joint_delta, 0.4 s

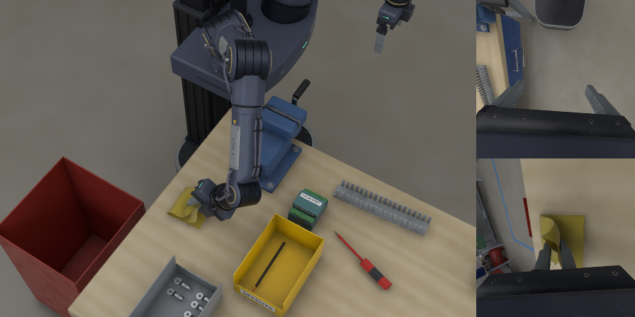R joints 32 43 -31 83 -27 67 48, 211 -600 879, -64 -5 -77, 76 6 -64, 16. L joints -43 34 -10 77 -11 81 37, 446 -7 1127, 0 0 -100, 0 100 0, 110. Torso joints 540. Camera 791 -1293 2411, -30 47 -83, 85 53 -1

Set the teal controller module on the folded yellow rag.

R491507504478506523502504
